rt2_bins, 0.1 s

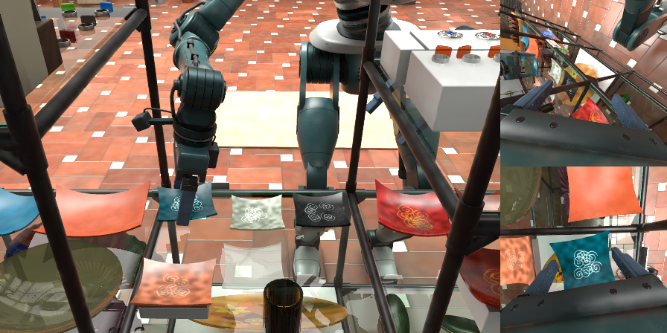R 481 -427 71, 6 -23 -97, -98 -20 -1, 99. L 292 -29 123, 20 -67 -72, -16 70 -70, 110. Camera 1114 -290 538, -85 -2 -53, -2 100 -1

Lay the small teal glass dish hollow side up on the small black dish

0 127 136 132 128 128 142 39 130 127 126 124 134 134 0
